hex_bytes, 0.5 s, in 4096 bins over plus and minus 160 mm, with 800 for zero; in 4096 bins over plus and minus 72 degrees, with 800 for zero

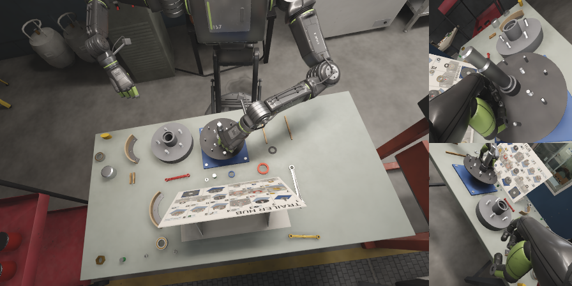R -430 747 576, -1 100 -1, 57 0 -82, 15, tips 17 26 106, 17 68 108, 6 44 74, -10 40 66, -21 39 60. L -28 838 360, 0 100 2, 93 -1 38, 4, tips 18 -32 106, 18 -59 106, 6 -43 70, -10 -40 63, -21 -40 56. Base. Camera 1761, -10 91 40, 99 11 0

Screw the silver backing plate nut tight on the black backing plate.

8047FD7FE800800800DA28008008008008008008008008008008008008008008007F582E80B83380C239F168027FD7F280181C80C80080083280180082680080D82C800800800
